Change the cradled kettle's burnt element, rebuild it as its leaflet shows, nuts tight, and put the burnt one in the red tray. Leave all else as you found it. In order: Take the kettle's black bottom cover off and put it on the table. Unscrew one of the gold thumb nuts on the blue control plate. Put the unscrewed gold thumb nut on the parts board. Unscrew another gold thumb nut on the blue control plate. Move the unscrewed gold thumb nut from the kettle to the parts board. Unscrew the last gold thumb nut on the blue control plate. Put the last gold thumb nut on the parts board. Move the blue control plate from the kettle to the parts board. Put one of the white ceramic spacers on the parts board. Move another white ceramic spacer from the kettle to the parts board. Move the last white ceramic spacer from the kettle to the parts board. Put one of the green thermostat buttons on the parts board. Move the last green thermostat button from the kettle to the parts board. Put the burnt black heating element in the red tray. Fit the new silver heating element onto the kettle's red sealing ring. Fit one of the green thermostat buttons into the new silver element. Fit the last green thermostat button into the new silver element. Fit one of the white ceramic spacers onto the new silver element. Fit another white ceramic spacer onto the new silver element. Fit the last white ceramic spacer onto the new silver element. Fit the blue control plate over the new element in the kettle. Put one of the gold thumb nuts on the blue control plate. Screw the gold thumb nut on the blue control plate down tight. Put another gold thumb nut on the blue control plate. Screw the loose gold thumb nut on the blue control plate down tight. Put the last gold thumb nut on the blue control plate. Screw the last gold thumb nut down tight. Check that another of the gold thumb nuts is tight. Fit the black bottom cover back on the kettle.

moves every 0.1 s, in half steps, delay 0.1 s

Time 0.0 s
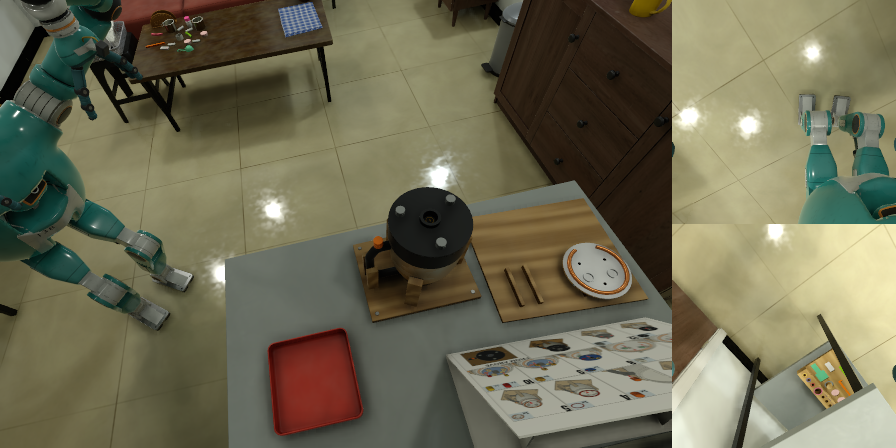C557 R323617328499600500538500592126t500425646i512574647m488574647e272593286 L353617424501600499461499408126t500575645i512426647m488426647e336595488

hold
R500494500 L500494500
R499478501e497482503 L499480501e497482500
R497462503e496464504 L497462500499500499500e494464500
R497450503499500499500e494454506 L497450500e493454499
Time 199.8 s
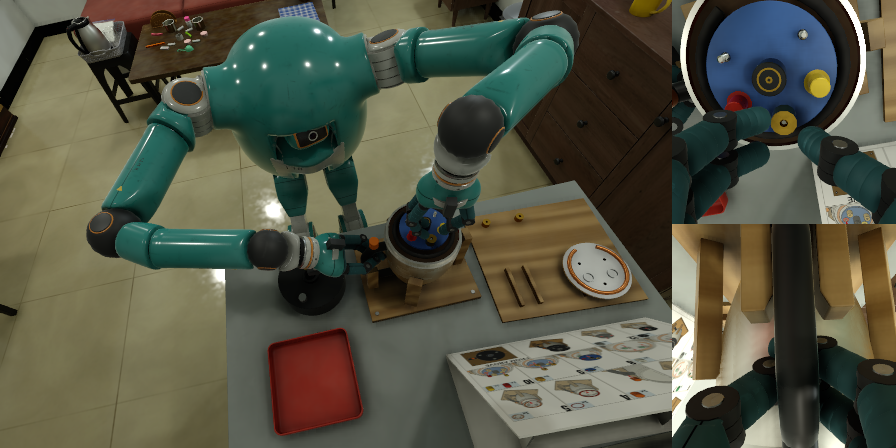C557 R501665331582554516481500598000t500513638i512500642m488497642e380630333 L526634329495600501599505488016t500517645i512484646m488484646e573591386

hold
hold
Rm500482489 L504514499
L507528496499500501500
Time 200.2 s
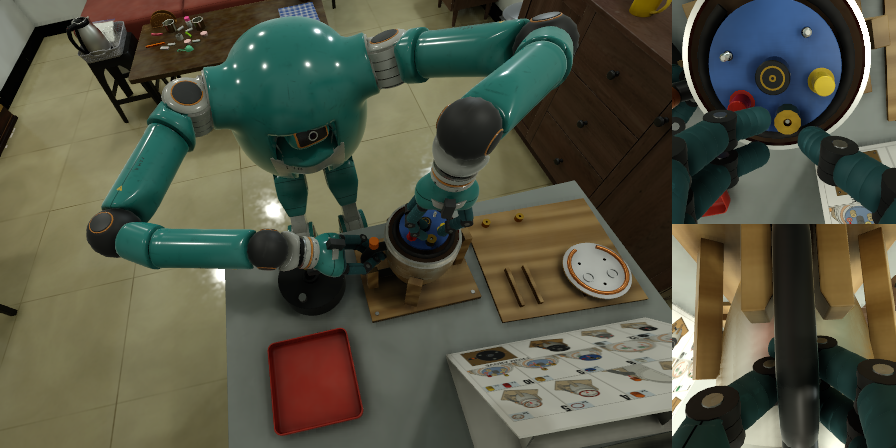C557 R501665331582554516481500598000t500513638i512500642m488497642e380630333 L526634329495600501599505488016t500517645i512484646m488484646e573591386

L506536497
L501532499
Rt500519483 L499520499
L499506499
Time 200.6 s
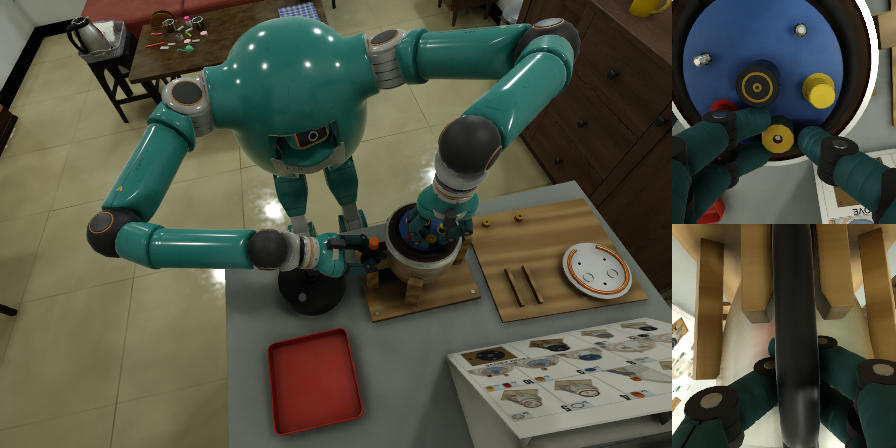C557 R501665331582554516481500598000t500513639i512500642m488497642e380630333 L527641328494600501599506488015t500517645i512484646m488484646e575594387

Rt500519482
Lt500496500m500504500
Rt500518483 Lt500495500m500505500
Rt500518484
Lt500495500m500499500
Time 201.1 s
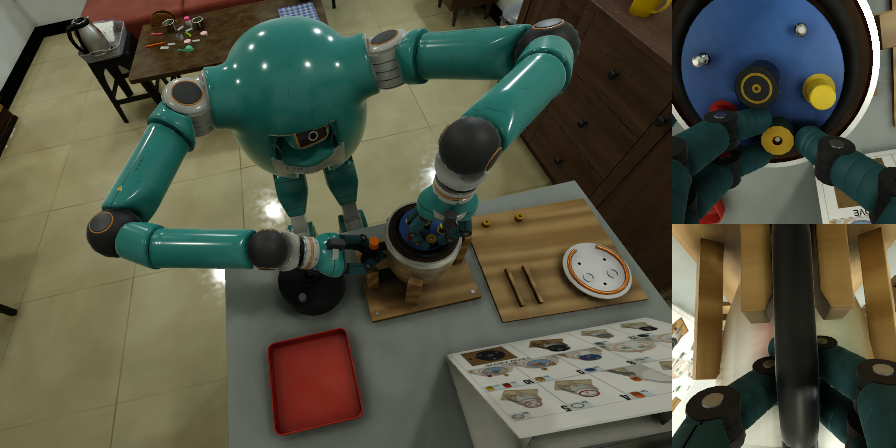C557 R501665331582554516481500598000t500513638i512500642m488497642e380630333 L527641328494600500599506488011t500514645i512485646m488486647e575594387

Lt500497499i500501500m500503499
Lt500492496i500506498m500508497
Lt500488494i500510496m500513495
Lt500487493i500511496m500513495
Rm500481488 Lt500487494
hold
Rt500519483
hold
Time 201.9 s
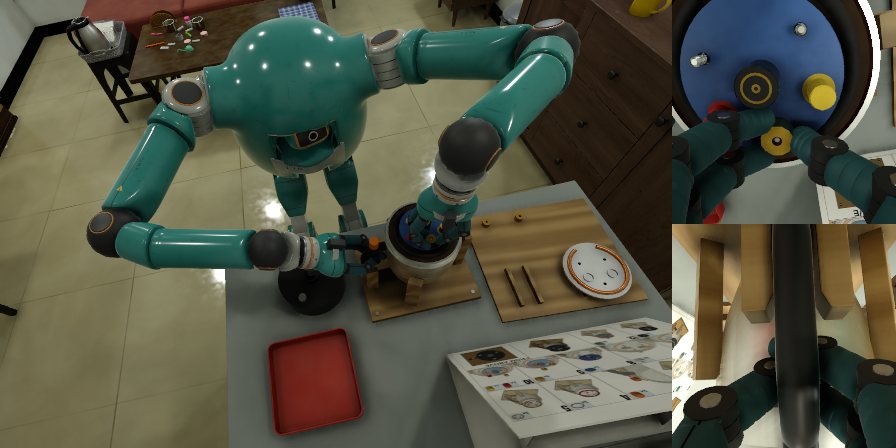C557 R501665331582554516481500598000t500513638i512500642m488497642e380630333 L527641328494600500599506488007t500511645i512487645m488488646e575594387

hold
Rt500518484 Lt500478488i500517493m500519491
L499500499500498500500t500467478i500526487m500528485
L499500499499480499500t500466476i500527486m500529484
L499500499499460499500t500466476m500529484
L500500497500450500500
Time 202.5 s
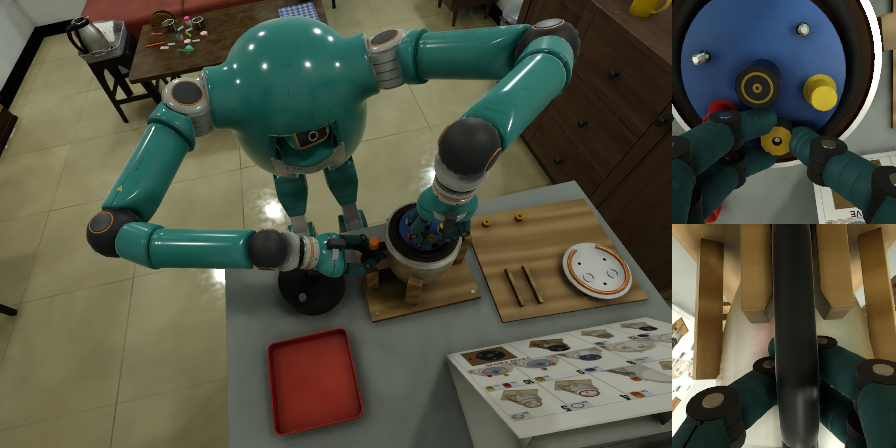C557 R501665331582554516481500598000t500513638i512500642m488497642e380630333 L527642328495600500600505498005t500510644i512488645m488489646e575594387

L500500497500450500500
L499500496499466499500
hold
Rt500519483
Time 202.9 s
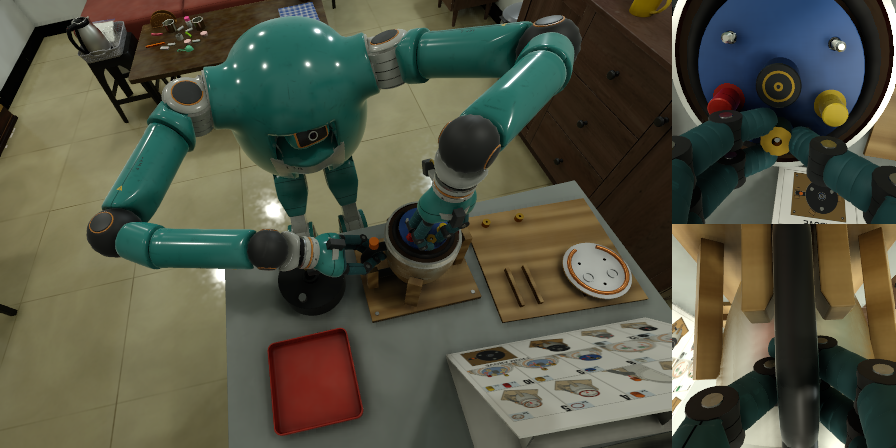C557 R501665331582554516481500598000t500513638i512500642m488497642e380630333 L527642329494600499597506524005t500510644i512488645m488489646e575593388

hold
L500500494499494499500
L499500496499476499500
L500500497499458499500
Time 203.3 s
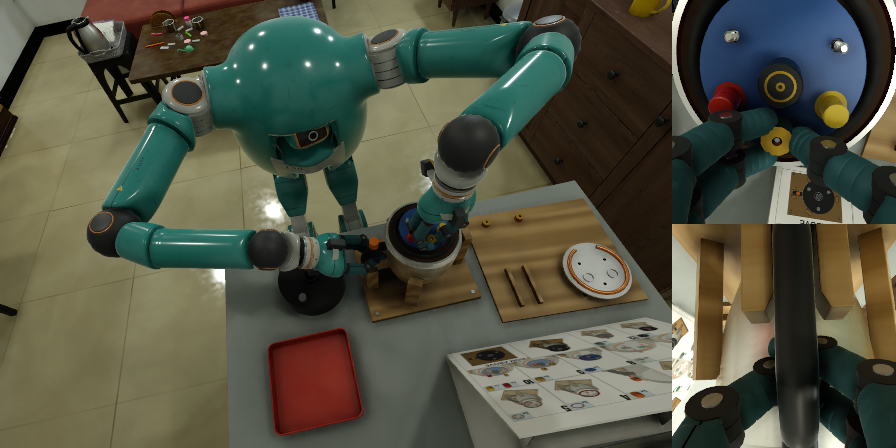C557 R501665331582554516481500598000t500513638i512500642m488497642e380630333 L527642329494600499596506528005t500510644i512488645m488489646e575593388

Rt500518484 L500500497499448499500e496484504
L500500497500448497500
L500500497499462499500e494480506
L497500497499474499500e490464513
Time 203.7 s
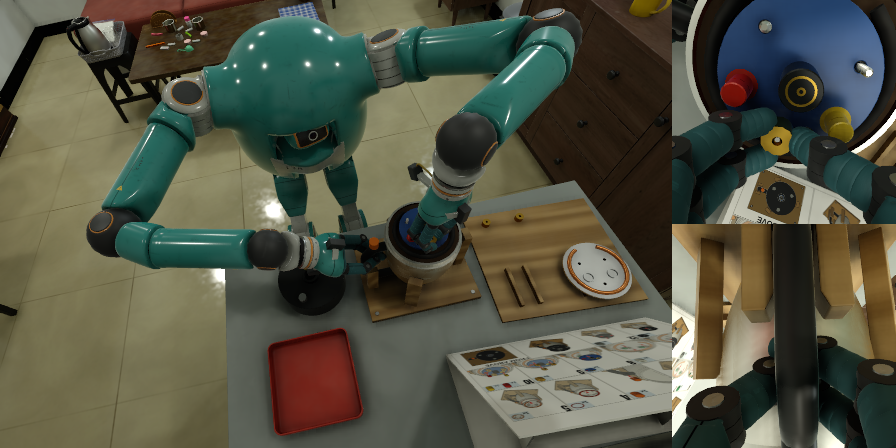C557 R501665331582554516481500598000t500513638i512500642m488497642e380630333 L527642329496600497581505559005t500510644i512488645m488489646e575590390

L496502499501480499500e474436517
L497502497501482499500e463418522
L499502499499480499500e457422522
Rt500519483m500482489 L501500499499482499500e464440518
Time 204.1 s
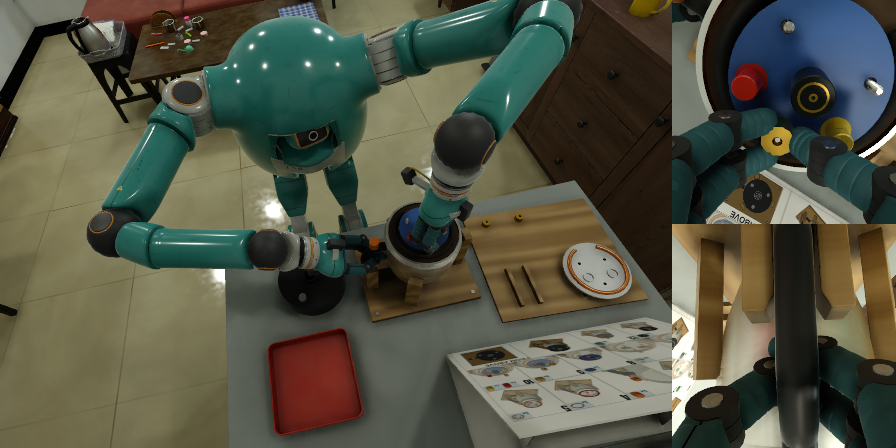C557 R501665331582554516481500598000t500513638i512500642m488497642e380630333 L527642329496600497571505570004t500510644i512488645m488490646e568575394

hold
Rt500519482
hold
Rt500518484
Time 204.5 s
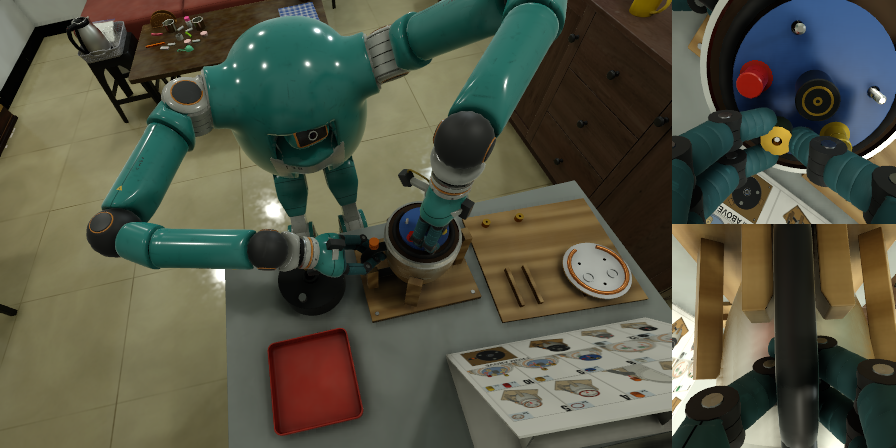C557 R501665331582554516481500598000t500513638i512500642m488497642e380630333 L527641329496600496567505574004t500510644i512488645m488489646e566572395

hold
L499500499
L497500500t500478488i500517493m500518492
Lt500496498i500503499m500503499
Lt500501500i500499500m500499500
Lt500502500i500498500m500498500
Li500498500
Rt500519483
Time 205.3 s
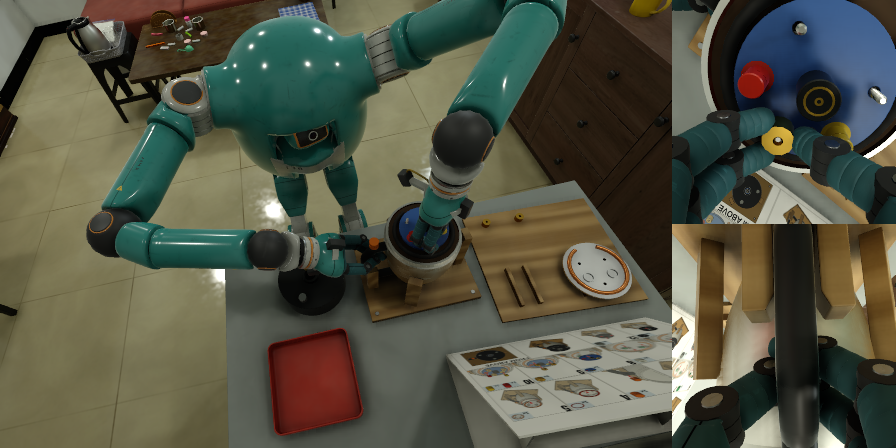C557 R501665331582554516481500598000t500513638i512500642m488497642e380630333 L527641329497600496567505574009t500513644i512486646m488486647e566571395

L499500501m500500499
L499494501
L499486501t500501500m500501499
L499478499
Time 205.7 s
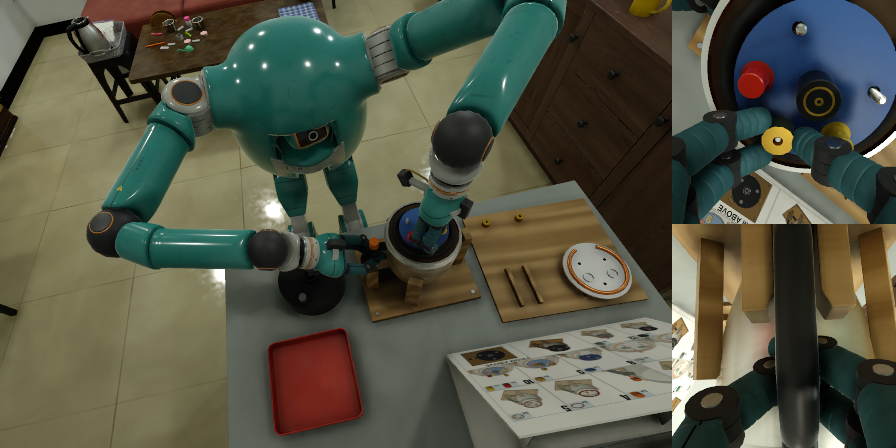C557 R501665331582554516481500598000t500513638i512500642m488497642e380630333 L527641329497600496567505574011t500513644i512484646m488485646e566571395

Rt500518484 L499478499500512500500e506506500
L499484499500546500500t500501500i500502500m500499500e518528493
L501488499500574500500t500502501i500501501e520532492
L500488497499584501500t500503501i500500501m500498501e511520492
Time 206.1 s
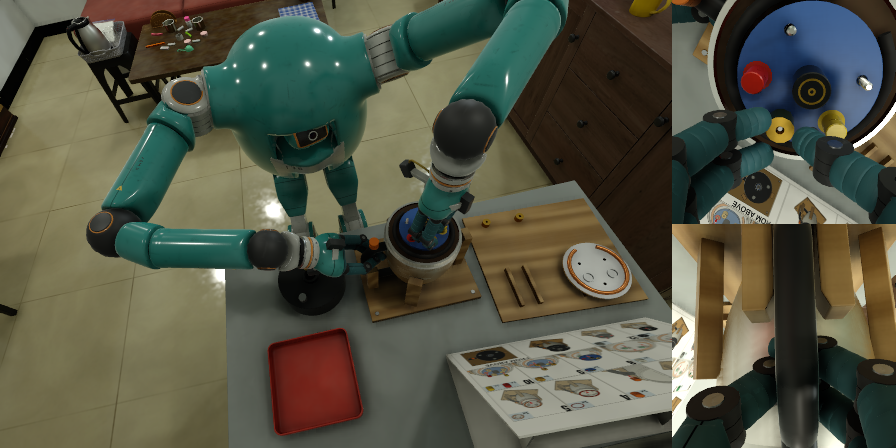C557 R501665331582554516481500598000t500513638i512500642m488497642e380630333 L527637329496600497577505563011t500514644i512485646m488487646e568573395

L497486497499586501500
Rm500482488 L496490496500586500500i500499500
L494496497503572500500m500499500
Rt500519483 L496498499500538500500
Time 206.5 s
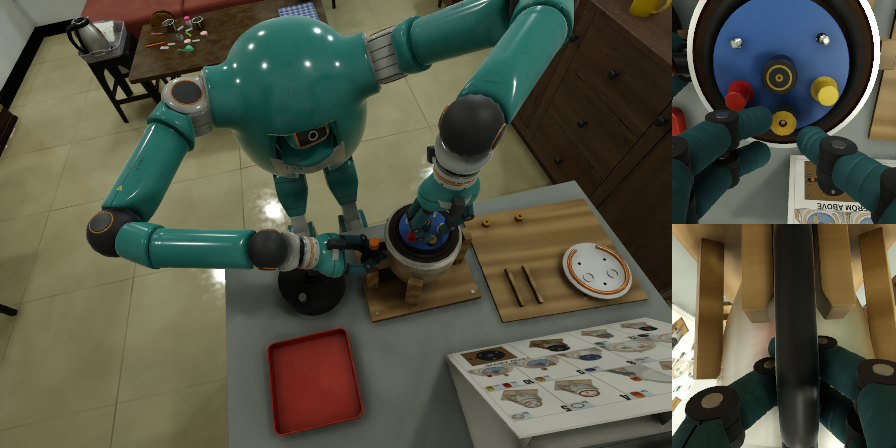C557 R501665331582554516481500598000t500513638i512500642m488497642e380630333 L527634328495600499600505498014t500516645i512485647m488485647e569578392

Rm500482489 L499498499500512500500
Rt500519482
hold
Rt500518484 L499508499
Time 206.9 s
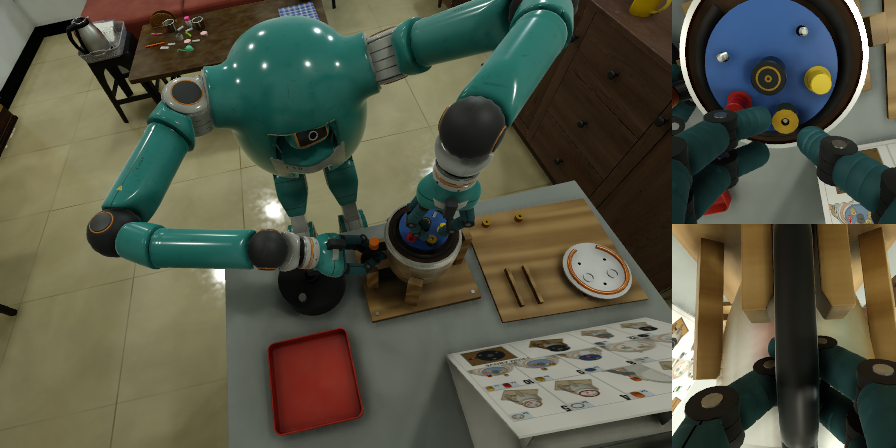C557 R501665331582554516481500598000t500513638i512500642m488497642e380630333 L526634328495600500599505487015t500516645i512484646m488484646e569578391

L501520499500498500500
L503532497
L501534499
L499528499
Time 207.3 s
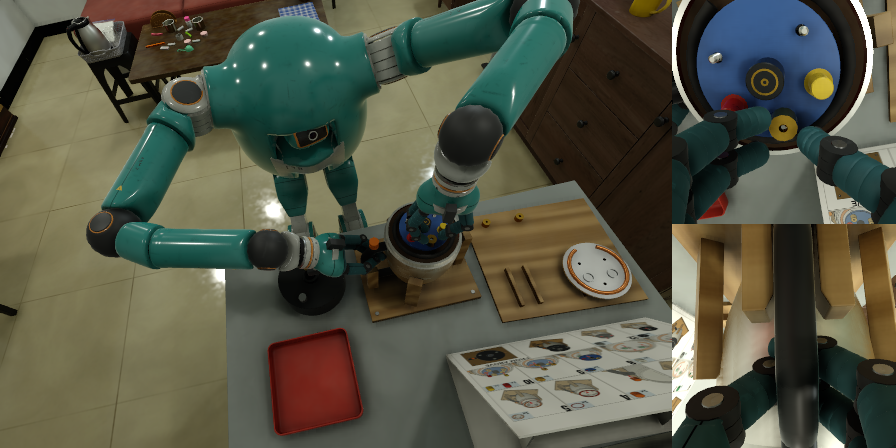C557 R501665331582554516481500598000t500513638i512500642m488497642e380630333 L527639328495600501599505488015t500516645i512484646m488484646e570580391

hold
hold
L499502499t500498500i500501500m500502500
Rt500519483 Lt500496500i500504500m500505500
Lt500495500
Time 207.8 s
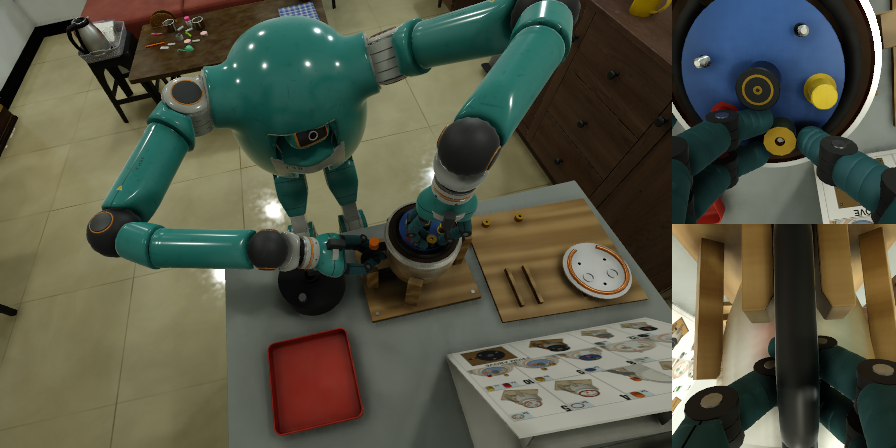C557 R501665331582554516481500598000t500513638i512500642m488497642e380630333 L527641328494600501599506488013t500516645i512486646m488485646e570580391

Lt500498500i500499500m500505500
Li500501500m500501500
Lt500493497i500505498m500505498
Rt500518484 Lt500488494i500510496m500509496
Lt500485493i500512495m500511495
Li500511496
hold
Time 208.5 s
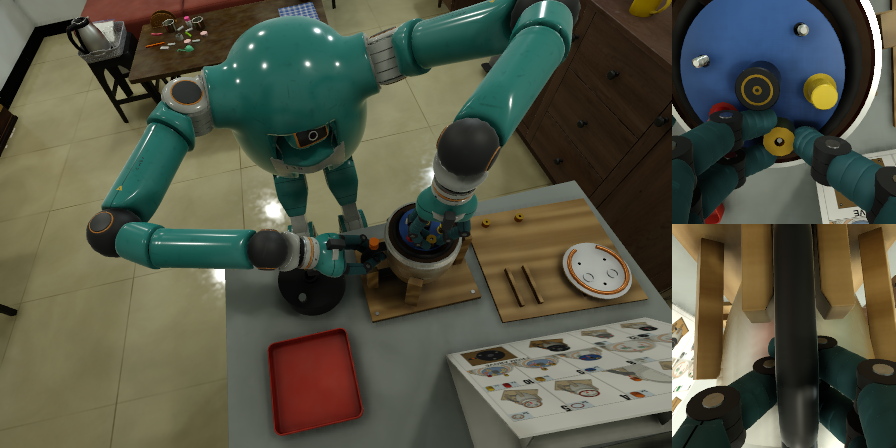C557 R501665331582554516481500598000t500513638i512500642m488497642e380630333 L527641328495600501599505488007t500513645i512488646m488489646e570581391

hold
Lt500483492i500513495m500512495
L499500499500496500500t500472483i500522489m500521489
Rt500519483 L499500499500476500500t500465477i500528485m500527485
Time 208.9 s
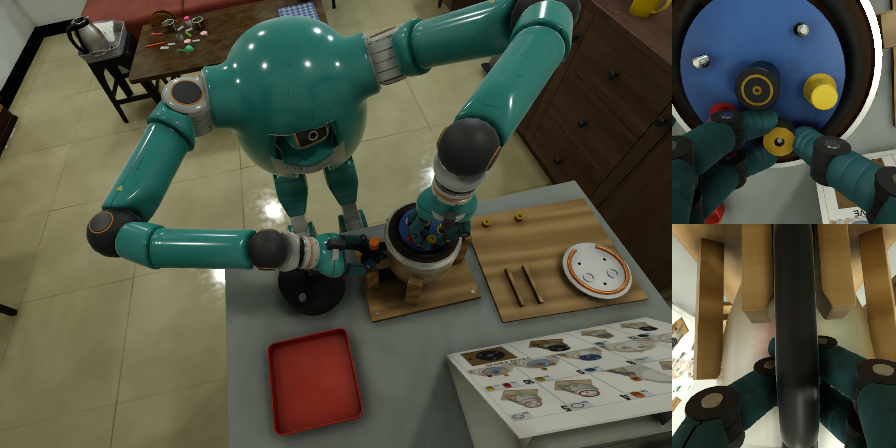C557 R501665331582554516481500598000t500513638i512500642m488497642e380630333 L527642328495600501599505489006t500512644i512489646m488489646e570581391

L497500500500454500500t500465476e497488508
Rt500519482 L497500500500442497500m500528485
L499500499500440497500t500466477i500527485
Rt500518484 L499500499499440499500
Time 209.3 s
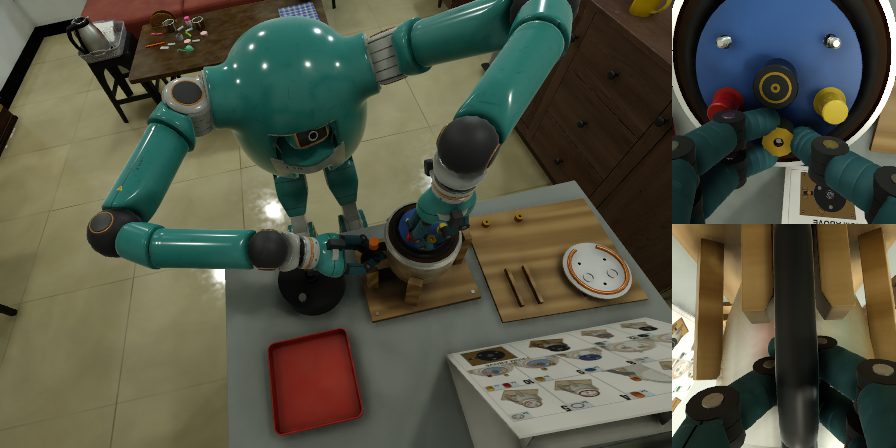C557 R501665331582554516481500598000t500513638i512500642m488497642e380630333 L527642328495600499597505522005t500511644i512489645m488490646e570579392

L497500500500444500500
L499500499500464500500
hold
hold
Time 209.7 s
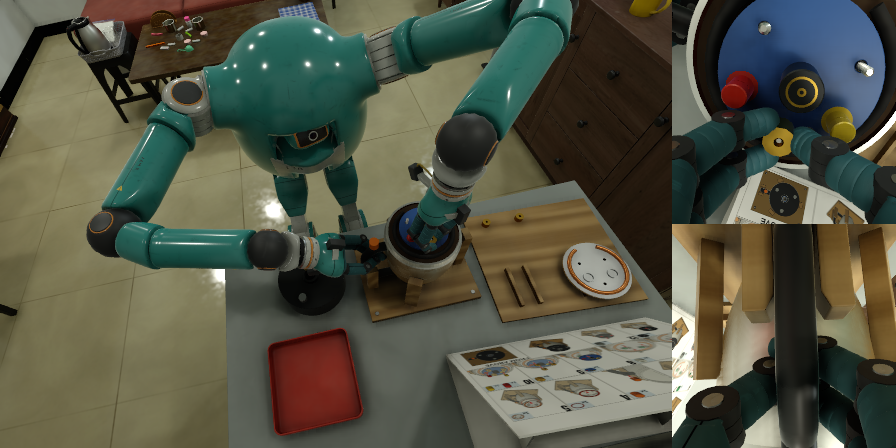C557 R501665331582554516481500598000t500513638i512500642m488497642e380630333 L527642329495600497586506551005t500511644i512489645m488490646e570577393

L499500499t500468479i500526486m500526486
L497500500t500477487i500518491m500518491
Lt500492497i500507498m500507498
Rt500519483 Lt500501500i500499500m500499500
Lt500502500i500498500m500498500
hold
Li500499500
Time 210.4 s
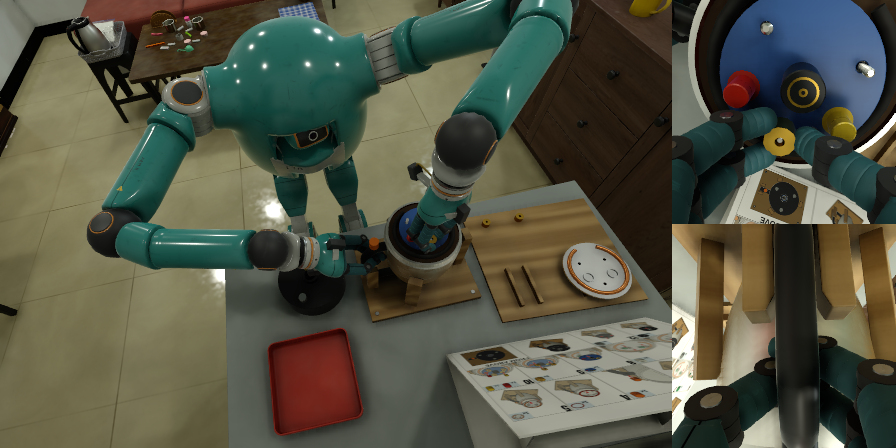C557 R501665331582554516481500598000t500513638i512500642m488497642e380630333 L527641328495600497586506551009t500514645i512487646m488488646e570577393

Rt500518484 L499500499
L499494499
L499488499
L497482500
L497480500500508500500t500502500i500503500m500499500
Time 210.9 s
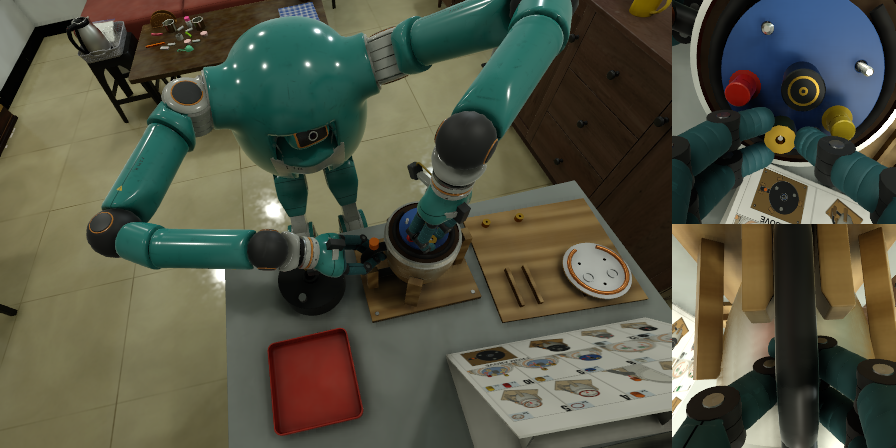C557 R501665331582554516481500598000t500513638i512500642m488497642e380630333 L527640328495600497586506551011t500515645i512486646m488487646e569577393

L500484500500544500500t500502501e496496499
Rt500518483 L501494499501582499500i500504501
L499498499501600499500t500501501i500504501
L499500499500604500500i500504500
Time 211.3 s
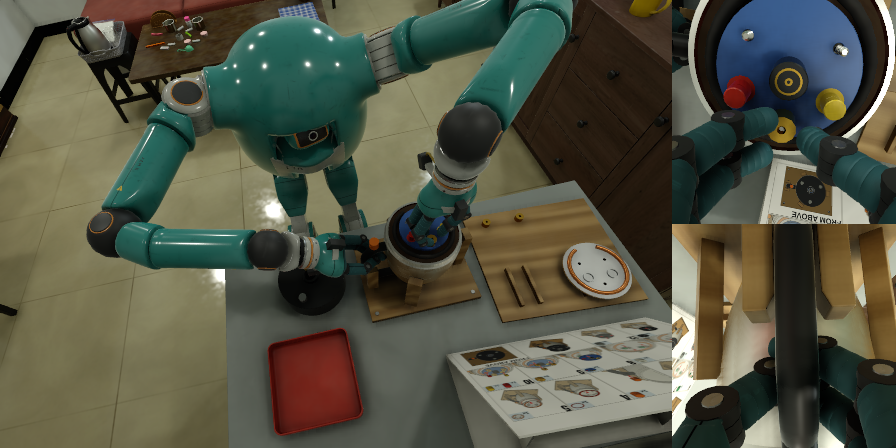C557 R501665331582554516481500598000t500513638i512500642m488497642e380630333 L527637329495600499597505522012t500516645i512489646m488486646e569577393

L499498499500606500500i500506500
L499498499500606500500t500497499i500502499m500501500e499510490
L499498499500606500500t500492498i500504498m500505499
Rt500518485 L499498499500604500500t500495500i500502500m500504500
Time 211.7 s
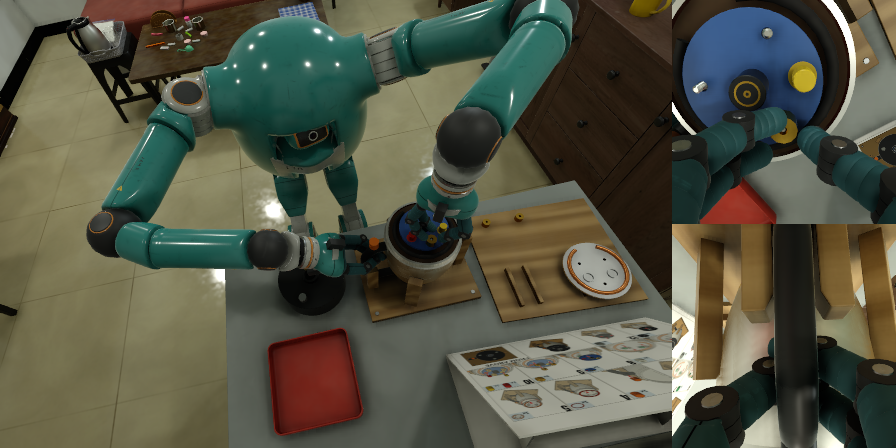C557 R501665331582554516481500598000t500513637i512499642m488497642e380630333 L527637329497600503578504438008t500515645i512494646m488486646e569581389

L499498499499604501500t500496501m500504501
Rt500518484 L497498500499606501500t500497501m500503501e501510493
L497498500499606501500t500495500m500504500
L497496500499606501500t500495500m500506500
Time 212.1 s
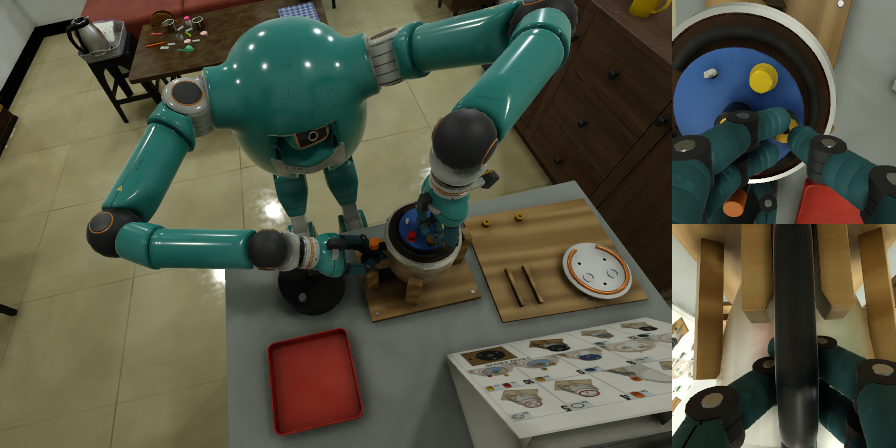C557 R501665331582554516481500598000t500513638i512499642m488497642e380630333 L527636328499600503511504401000t500510646i512496647m488491647e570584387

L500498500500606500500t500496498i500503498m500503498e501508496
L499498499499604501500t500493496i500507497m500506497
L497498500499604501500t500490495i500509496m500508496
Rt500519483 L500498500499604501500
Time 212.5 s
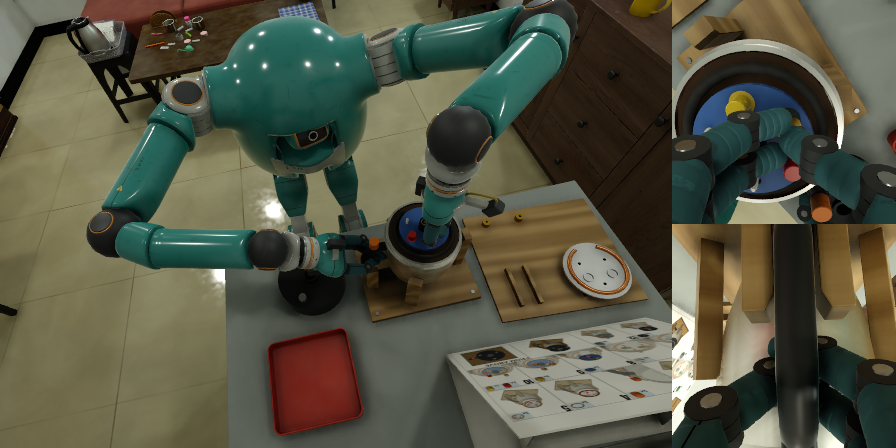C557 R501665331582554516481500598000t500513638i512499642m488497642e380630333 L527636328501600502437502422000t500505644i512497646m488496645e570586387

L499496499500606500500i500507497m500506498e500504497
L497498497501606501500
Rt500518484 L496498499500606503500
L499502499500604503500
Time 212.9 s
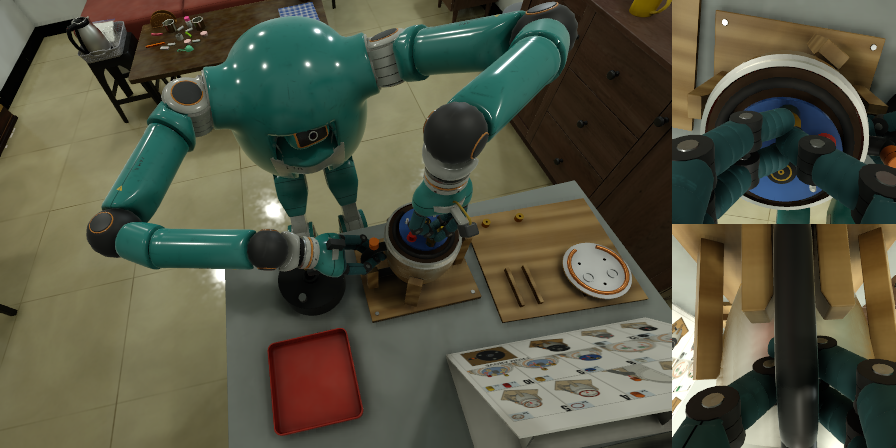C557 R501665331582554516481500598000t500513638i512499642m488497642e380630333 L526635328502600501402502480000t500504644i512498646m488497645e571587386

L499502499501604501500e504510499
L499502499501606501500
L497500500500606503500
L499502499501606501500
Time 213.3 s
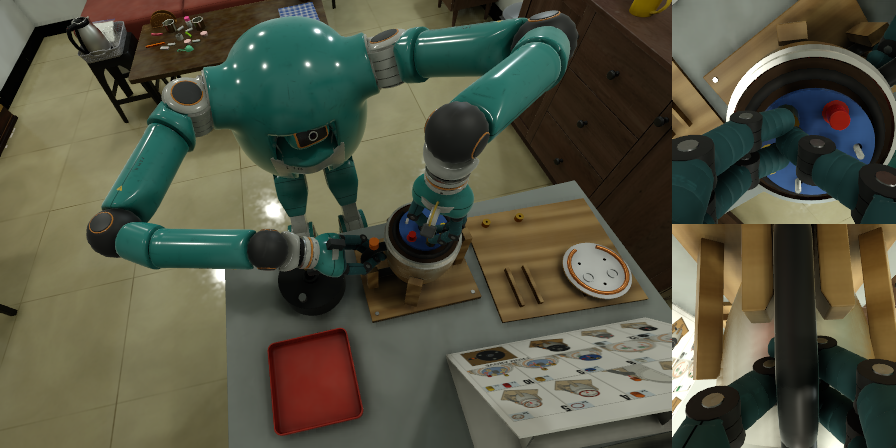C557 R501665331582554516481500598000t500513638i512500642m488497642e380630333 L526635328501600499423501564000t500504644i512498646m488497645e572591385

L499502499500604500500e503510497
L499502499501604501500
L499500499501604501500
Rt500519483 L499502499501606501500e503512497
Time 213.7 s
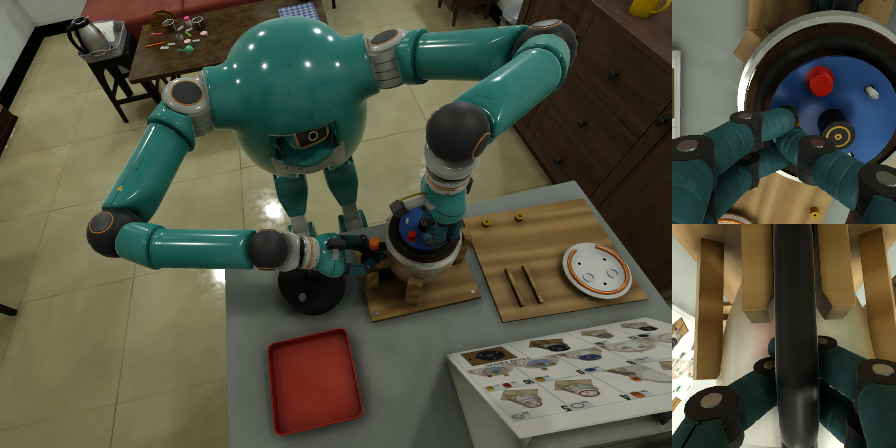C557 R501665331582554516481500598000t500513638i512499642m488497642e380630333 L526636328500600499481501598000t500504644i512498646m488497645e573593385

L499502501500602500500
L499502501500594500500
Rt500518484 L499502499501564499500
hold
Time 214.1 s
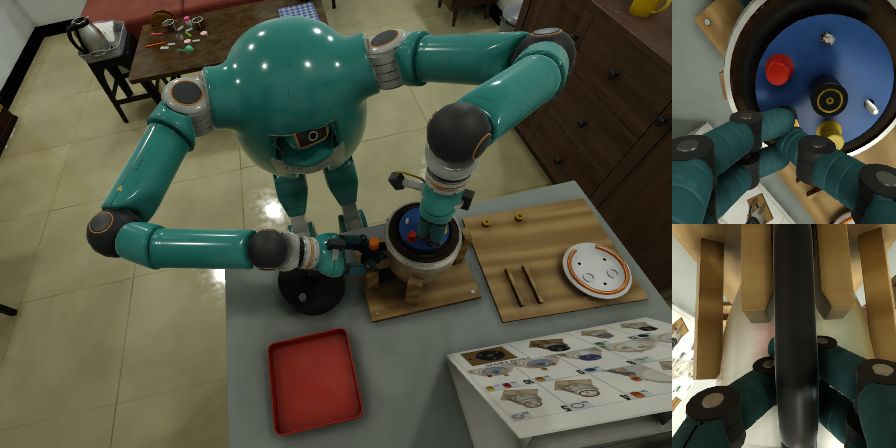C557 R501665331582554516481500598000t500513638i512499642m488497642e380630333 L526636328500600499553501585000t500504644i512498646m488497645e573596384

L500500500500504500500e501506499
L500500500e501506499
Le500506497
hold
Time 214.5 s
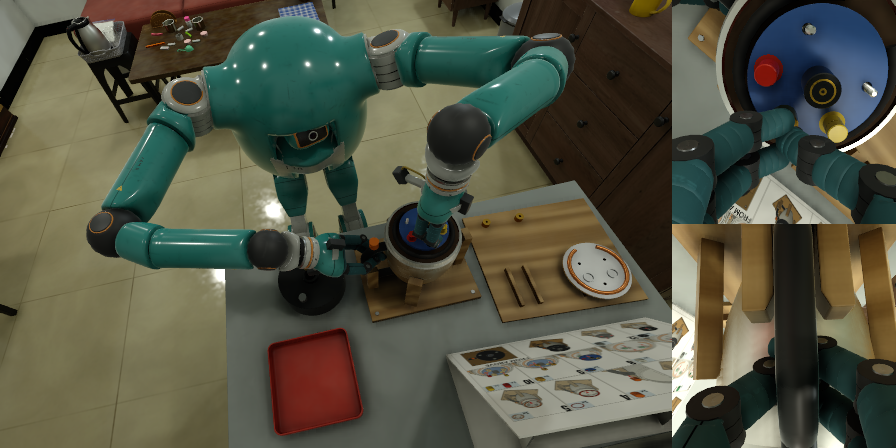C557 R501665331582554516481500598000t500513638i512500642m488497642e380630333 L526636328500600500562500578000t500504644i512498646m488497645e573598383

hold
L497506500
L499512501503502500500
Rt500519483 L499518501
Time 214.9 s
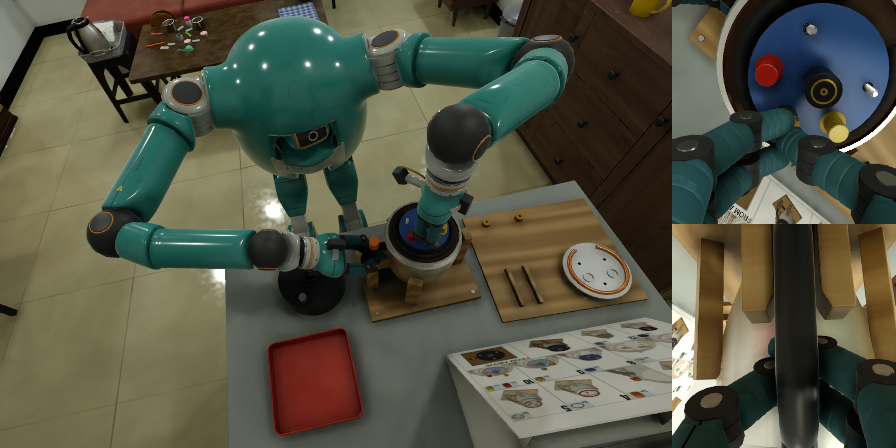C557 R501665331582554516481500598000t500513638i512499642m488497642e380630333 L526637328500600500562500578000t500504644i512498646m488497645e573598383

L497522500500492500500
L497522500500452500500m500505498
L499526499501408499500
Rt500518484 L499526499501386499500t500493497
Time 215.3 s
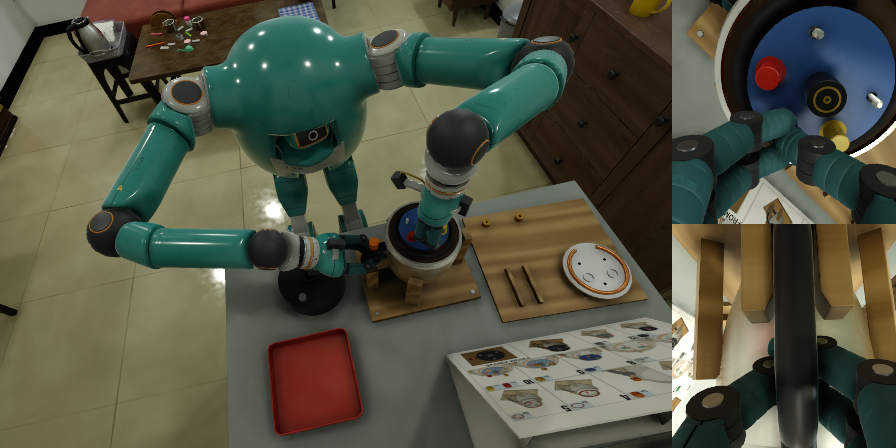C557 R501665331582554516481500598000t500513638i512499642m488497642e380630333 L526638328500600500550500586000t500504644i512498645m488497645e574599383

L499526499501380499500
L499526499501378499500
L499526499501380499500e501494504
L499522499501380499500e500488506
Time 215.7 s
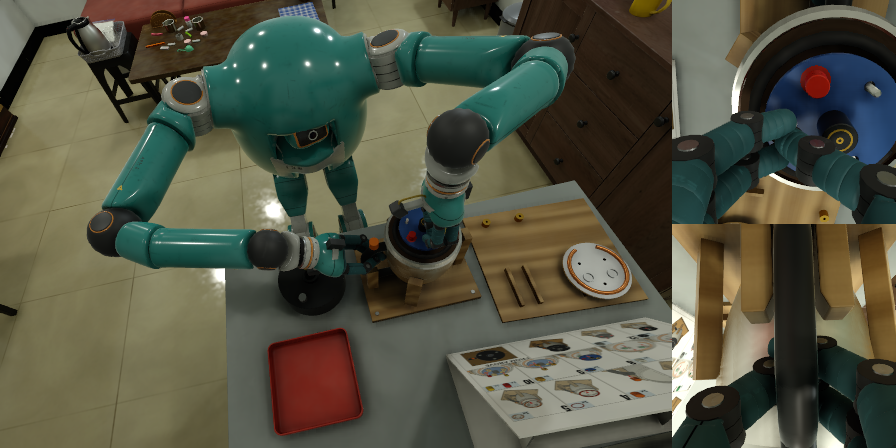C557 R501665331582554516481500598000t500513638i512499642m488497642e380630333 L526638329499600499457500590000t500504643i512499645m488497645e574596384

L499518499501380499500e500490506
L500518497501378499500e500494503
Rt500519483 L500518497501378499500e500494503
L500518497501380499500e499494501
